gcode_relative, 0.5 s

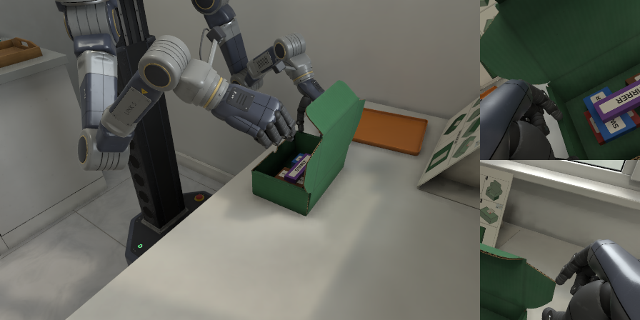R 573 -192 241, 13 50 -86, 98 5 18, 19, tips 15 24 125, 15 71 125, 6 43 75, -10 40 66, -21 39 59. L 512 100 88, 0 -21 -98, -100 -2 0, 32, tips 15 -14 124, 15 -79 125, 6 -43 74, -10 -40 66, -21 -39 60. Base. Camera 853 -662 565, -51 64 -57, 80 60 -4

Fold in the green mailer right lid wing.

T1 G91 G1 X54.1 Y-2.0 Z-37.7 A13.5 B9.9 C0.9 S18.7
T2 G91 G1 X0.1 Y-0.4 Z0.0 A0.0 B0.0 C0.0 S29.9
